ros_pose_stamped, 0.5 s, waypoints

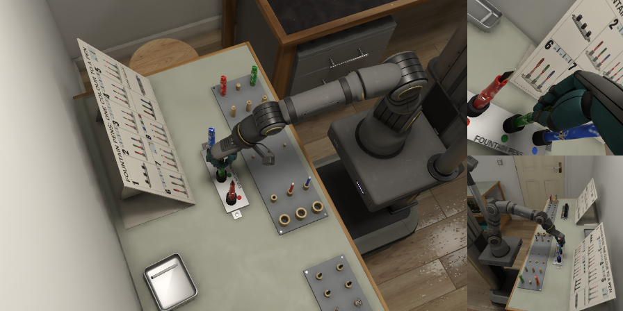R 561 -20 961, -1 0 -100, 97 -24 -1, 0, tips 14 34 104, 18 43 104, 3 50 105. Base. Camera 776 476 2148, -19 -39 -90, -92 38 3
pose: {position: {x: 0.5607, y: -0.0195, z: 0.9613}, orientation: {x: -0.787, y: -0.617, z: 0.004, w: 0.004}}
gripper: {position: 0.0002}
thumb: {thumb_x: 0.0139, thumb_y: 0.0337, thumb_z: 0.1038}
index: {index_x: 0.0178, index_y: 0.0427, index_z: 0.1039}
middle: {middle_x: 0.0035, middle_y: 0.0502, middle_z: 0.1053}
base: {forward: 0.0000, left: 0.0000, turn_left: 0.000}

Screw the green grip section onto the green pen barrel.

pose: {position: {x: 0.5633, y: -0.0214, z: 0.9622}, orientation: {x: -0.966, y: -0.260, z: 0.002, w: 0.000}}
gripper: {position: 0.0000}
thumb: {thumb_x: 0.0129, thumb_y: 0.0477, thumb_z: 0.0987}
index: {index_x: 0.0172, index_y: 0.0388, index_z: 0.1020}
middle: {middle_x: 0.0042, middle_y: 0.0412, middle_z: 0.1013}
